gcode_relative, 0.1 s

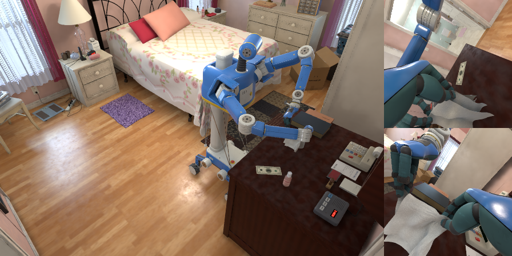R 631 -57 998, -16 33 -93, 2 94 33, 0, tips 14 41 122, 21 55 124, 4 57 124. L 513 -50 993, 34 -23 -91, 1 97 -24, 0, tips 14 -40 125, 16 -53 126, 6 -45 63. Base. Camera 1011 -1387 2121, -55 51 -66, 69 72 -2

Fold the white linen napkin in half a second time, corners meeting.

T1 G91 G1 X0.2 Y3.5 Z-0.5 A-3.5 B0.4 C0.4 S0.0
T2 G91 G1 X0.3 Y4.0 Z0.2 A2.6 B-0.2 C1.1 S0.0
